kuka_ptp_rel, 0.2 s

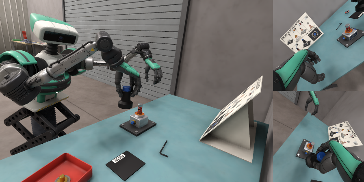R joints 100 38 -50 70 89 -90 -24, 637 -195 192, 0 0 -100, 58 82 0, 28, tips 15 26 124, 22 68 126, 4 69 125, -13 63 121, -28 65 109. L joints 98 39 -55 79 73 -82 7, 660 175 163, 0 0 -100, -88 47 0, 45, tips 15 -17 125, 21 -76 126, 4 -76 125, -12 -76 122, -28 -79 109. Torso joints 155. Camera 849 -761 399, -27 91 -31, 95 31 7

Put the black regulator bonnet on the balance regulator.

R: PTP_REL {A1 1.25, A2 -4.52, A3 -0.40, A4 -5.41, A5 0.66, A6 -0.95, A7 -5.13}
R: GRIP(13.6)
L: PTP_REL {A1 -0.22, A2 0.05, A3 -0.06, A4 0.07, A5 -0.04, A6 0.15, A7 0.01}
L: GRIP(44.8)
SET_torso({t1 1.2})
